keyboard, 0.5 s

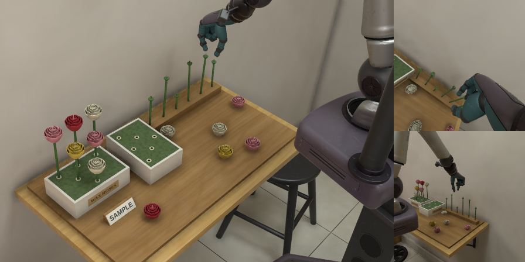R 99 809 1306, 1 100 -1, -78 1 63, 13, tips 15 27 124, 16 66 125, 6 44 74, -10 40 66, -21 39 60. Base. Camera 1848, 5 65 76, 100 -7 0

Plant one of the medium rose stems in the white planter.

> d18 f55 w97 q4
